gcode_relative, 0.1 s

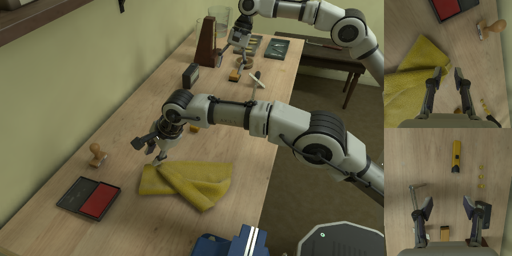R 696 -176 158, 17 34 -93, 98 7 21, 67. L 794 247 75, 42 0 -91, 80 -48 37, 30. Camera 460 754 687, 29 -70 -65, -93 -37 -2

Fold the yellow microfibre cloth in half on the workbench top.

T1 G91 G1 X0.4 Y0.2 Z-0.3
T2 G91 G1 X-12.6 Y6.7 Z1.8 A1.0 B2.1 C-3.1 S29.6
